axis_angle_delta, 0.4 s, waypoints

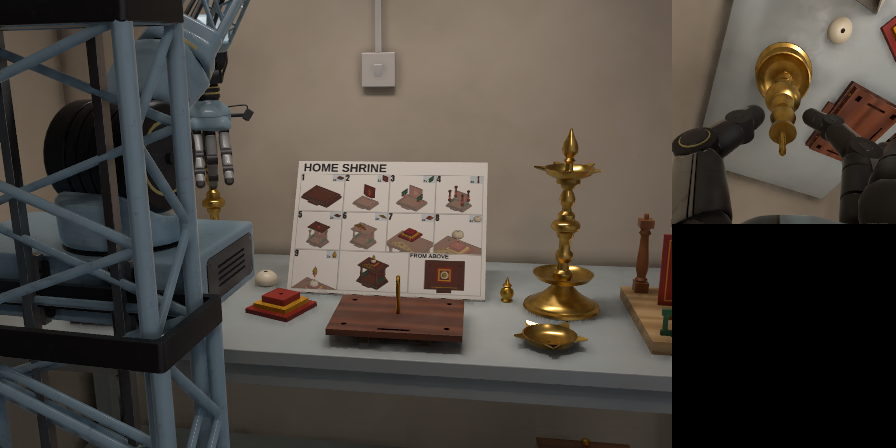R 776 224 232, 0 0 -100, -89 -46 0, 43, tips 0 -34 176, 30 125 157, 0 32 178, -30 122 160. Camera -702 -481 521, 93 26 -25, 26 -96 -2

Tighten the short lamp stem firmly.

position: 0.0 0.0 0.0; rotation: 0.12 0.01 -0.99 0.3; gripper: 3.2; thumb: 0.0 0.5 0.0; index: 0.0 0.0 0.0; middle: 0.0 -0.5 0.0; ring: 0.0 0.3 -0.3
